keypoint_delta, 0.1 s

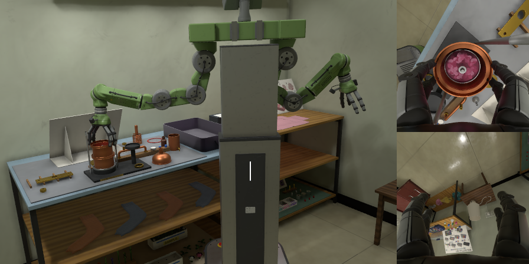R 787 385 1793, 34 94 3, -8 0 100, 126, tips 18 -74 147, 18 74 147, -18 74 147, -18 -74 147. L -509 505 1709, -4 99 -12, -94 0 34, 103, tips 18 61 148, 18 -58 147, -18 -59 147, -18 59 147. Base. Camera 1454, -1 26 96, 100 4 0

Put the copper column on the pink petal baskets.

R500500500t500500500i500500500m500500500r500500500 L500500500504499499495500502t500501500i500499500m500499500r500501500 B500500500
